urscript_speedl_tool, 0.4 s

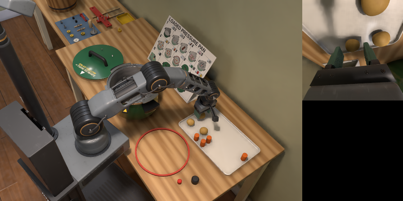R 257 1203 916, -6 99 10, -86 0 -51, 56. Base. Camera 1254, 0 77 64, 100 0 0

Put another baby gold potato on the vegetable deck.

speedl(in_tool([0.005, 0.002, 0.047, 0.00, 0.00, 0.00]), a=5)
rq_move(102)
set_base([0.000, 0.000, 0.000])
